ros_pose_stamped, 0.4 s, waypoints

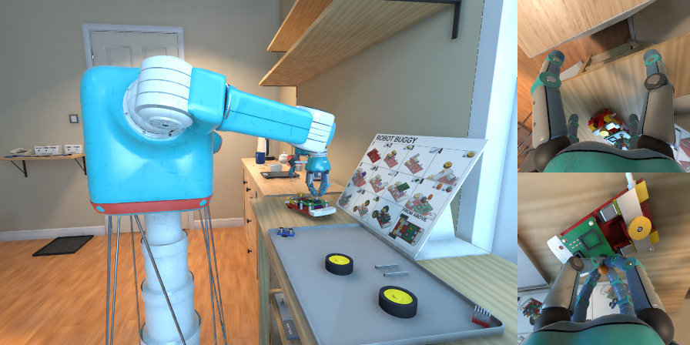R 500 47 881, 0 0 -100, 89 45 0, 9, tips 0 -11 123, 11 0 123, 0 11 123, -12 0 122. L 551 258 913, 0 0 -100, 96 27 0, 126, tips 0 73 123, 72 0 123, 0 -73 123, -72 0 123. Base. Camera 63 -761 1111, 27 95 -17, 96 -27 -1
right_pose: {position: {x: 0.4997, y: 0.0467, z: 0.8808}, orientation: {x: -0.523, y: -0.853, z: 0.000, w: 0.000}}
right_gripper: {position: 0.0091}
right_thumb: {thumb_x: 0.0000, thumb_y: -0.0111, thumb_z: 0.1229}
right_index: {index_x: 0.0107, index_y: 0.0000, index_z: 0.1227}
right_middle: {middle_x: 0.0000, middle_y: 0.0114, middle_z: 0.1229}
right_ring: {ring_x: -0.0121, ring_y: 0.0000, ring_z: 0.1224}
left_pose: {position: {x: 0.5507, y: 0.2581, z: 0.9132}, orientation: {x: -0.603, y: -0.798, z: 0.002, w: 0.000}}
left_gripper: {position: 0.1261}
left_thumb: {thumb_x: 0.0000, thumb_y: 0.0731, thumb_z: 0.1234}
left_index: {index_x: 0.0722, index_y: 0.0000, index_z: 0.1231}
left_middle: {middle_x: 0.0000, middle_y: -0.0727, middle_z: 0.1234}
left_ring: {ring_x: -0.0725, ring_y: 0.0000, ring_z: 0.1234}
base: {forward: 0.0000, left: 0.0000, turn_left: 0.000}

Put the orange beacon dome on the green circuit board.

right_pose: {position: {x: 0.4984, y: 0.0476, z: 0.8788}, orientation: {x: -0.523, y: -0.853, z: 0.000, w: 0.000}}
right_gripper: {position: 0.0000}
right_thumb: {thumb_x: 0.0000, thumb_y: 0.0004, thumb_z: 0.1168}
right_index: {index_x: -0.0060, index_y: -0.0010, index_z: 0.1122}
right_middle: {middle_x: 0.0000, middle_y: -0.0046, middle_z: 0.1139}
right_ring: {ring_x: 0.0020, ring_y: -0.0010, ring_z: 0.1144}
left_thumb: {thumb_x: 0.0000, thumb_y: 0.0735, thumb_z: 0.1228}
left_index: {index_x: 0.0724, index_y: 0.0000, index_z: 0.1229}
left_middle: {middle_x: 0.0000, middle_y: -0.0728, middle_z: 0.1235}
left_ring: {ring_x: -0.0728, ring_y: 0.0000, ring_z: 0.1232}
